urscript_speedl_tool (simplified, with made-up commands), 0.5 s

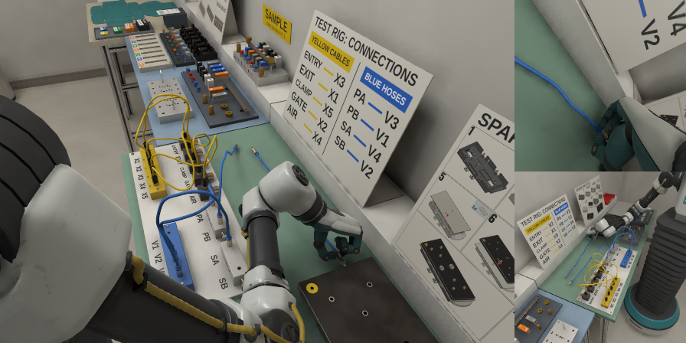R 171 616 455, 14 92 -37, 94 0 35, 1, tips 18 35 106, 18 57 108, 7 44 68, -9 40 60, -21 40 54. Base. Camera 1480, 0 64 77, 100 0 0

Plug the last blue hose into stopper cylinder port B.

speedl(in_tool([-0.013, -0.001, -0.031, 0.00, 0.00, 0.00]), a=5)
rq_move(255)
set_thumb([0.000, 0.000, 0.000])
set_index([0.000, 0.000, 0.000])
set_middle([0.000, 0.002, -0.007])
set_ring([-0.002, 0.003, -0.004])
set_little([-0.001, 0.002, -0.003])
set_base([0.000, 0.000, 0.000])
